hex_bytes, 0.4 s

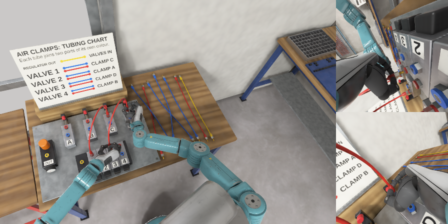R -95 1031 619, -75 30 59, 62 -2 79, 2, tips 18 34 106, 18 57 107, 6 45 62. L -152 1027 403, -22 42 88, -97 3 -25, 2, tips 18 -35 106, 19 -57 108, 6 -45 62. Base. Camera 1125, 11 86 50, 99 -12 0

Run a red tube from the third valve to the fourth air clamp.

78480581D800828806FFF80080080080080080080080080087480B835800800800FFF800800800800800800800800800800800800
